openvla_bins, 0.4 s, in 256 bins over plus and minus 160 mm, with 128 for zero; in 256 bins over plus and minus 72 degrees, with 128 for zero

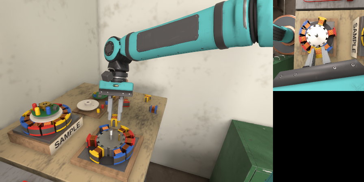R -75 88 544, -7 100 3, -100 -8 1, 20. Base. Camera 408, 6 -91 -42

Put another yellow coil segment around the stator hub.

127 130 129 128 128 128 1 128 128 128
